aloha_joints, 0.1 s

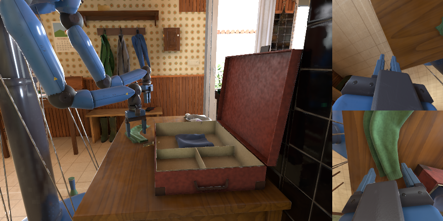R joints -38 9 85 0 -94 -77, 407 35 40, 0 0 -100, 91 42 0, 75. L joints 35 16 90 0 -106 -69, 449 477 122, 0 0 -100, -55 -84 0, 20. Torso joints 706. Base. Camera 518 -887 388, 5 97 -24, 100 -6 -2
[0.613, 0.283, 1.570, -0.006, -1.855, -1.197, 0.21, -0.655, 0.155, 1.489, 0.000, -1.644, -1.348, 0.80, 0.706, 0.000, 0.000, 0.000]

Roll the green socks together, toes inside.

[0.613, 0.284, 1.570, -0.006, -1.855, -1.197, 0.21, -0.649, 0.161, 1.480, 0.000, -1.642, -1.254, 0.39, 0.706, 0.000, 0.000, 0.000]
